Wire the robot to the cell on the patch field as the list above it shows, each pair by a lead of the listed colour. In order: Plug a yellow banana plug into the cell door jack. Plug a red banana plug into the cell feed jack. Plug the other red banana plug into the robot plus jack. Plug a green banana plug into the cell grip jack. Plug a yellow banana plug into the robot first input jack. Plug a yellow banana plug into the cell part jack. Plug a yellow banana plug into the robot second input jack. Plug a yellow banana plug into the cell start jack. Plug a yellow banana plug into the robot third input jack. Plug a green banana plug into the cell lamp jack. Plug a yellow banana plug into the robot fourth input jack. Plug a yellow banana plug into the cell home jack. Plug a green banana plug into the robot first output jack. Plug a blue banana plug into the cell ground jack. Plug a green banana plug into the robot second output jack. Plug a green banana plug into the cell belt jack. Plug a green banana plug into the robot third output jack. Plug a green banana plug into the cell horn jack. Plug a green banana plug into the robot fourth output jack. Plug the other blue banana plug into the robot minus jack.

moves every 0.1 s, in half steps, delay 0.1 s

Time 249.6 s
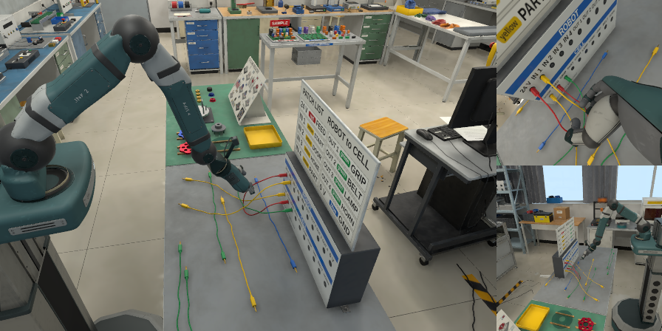C536 R496676468525556579557557441014t517526606i517568608m507543574e437549429

R451506505473454476500
R457508506473454476500
R461514506473454476500
R464520509474456474500
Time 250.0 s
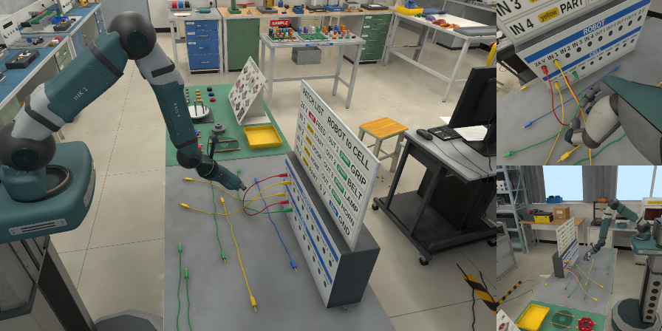C536 R486678468510568573583535456014t517526606i517568608m507543574e436549431

R466530509474456474500
R468552513475458474500
R469572516477460476500
R477590517483468481500
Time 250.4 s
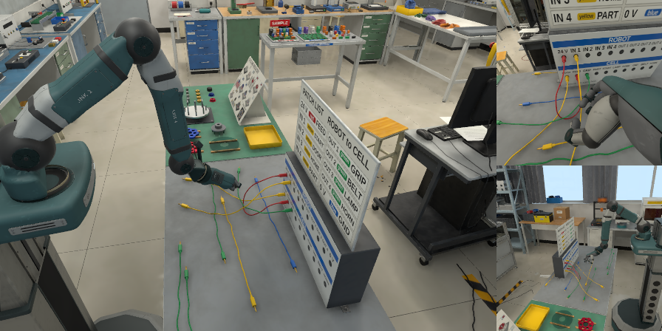C536 R479687470503579561597513479014t517526606i517568608m507543574e440558436

R485598518488478486500
R492600515491484491500
R494594511493488493500
R495578507497492495500
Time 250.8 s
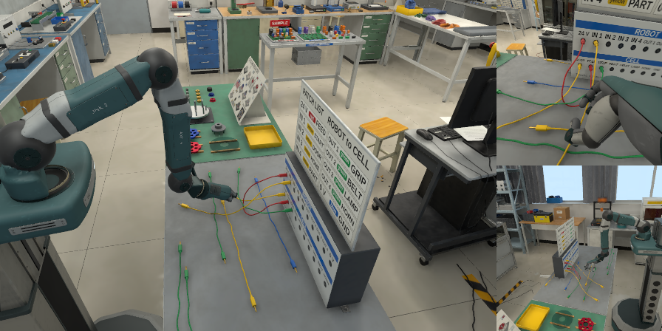C536 R476706473501585553600502495014t517526606i517568608m507543574e445578442

R497560506499494496500
R499532504
hold
R500500498500500500500
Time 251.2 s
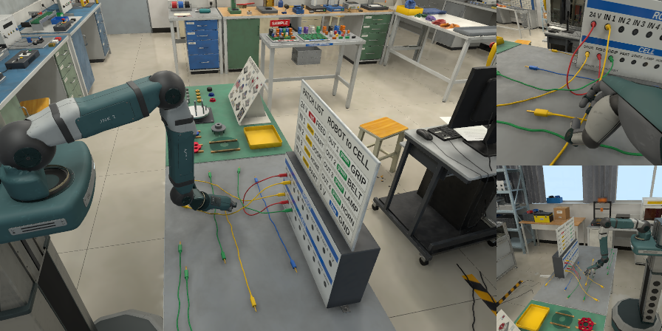C536 R476717474501585552600500498014t517526606i517568608m507543574e446586444

hold
hold
hold
R499506518502498500500t500501499i500498499
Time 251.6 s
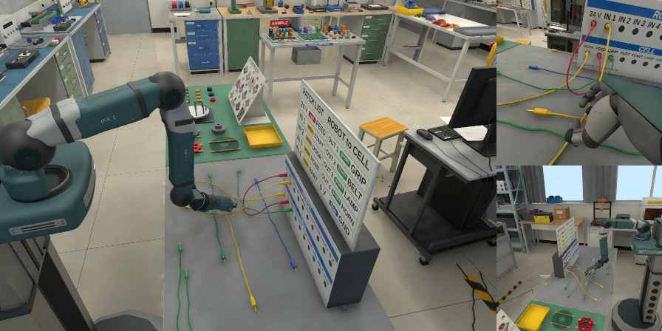C536 R476717474501585552600500498014t517526606i517568608m507543574e447586444

R498512538504496501500t501504499i501496499m500500498
R498520552506496501500t500501499i500498499m499500500
R498522554506496501500t500504499i500496499m500500498
R499520548506494499500t500499500i500499500m500500501
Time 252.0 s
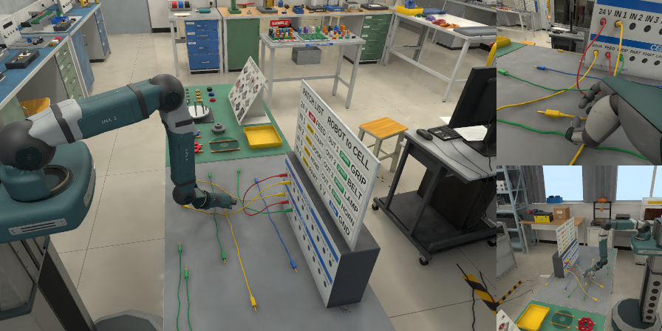C536 R475721483499583555600500501010t517529605i518565607m506543573e444591448

R500516540t500502500i500497500m500500499
R499516532502496500500t500499501i500502501m500500502
R500518528500496500500
R500518524500496500500
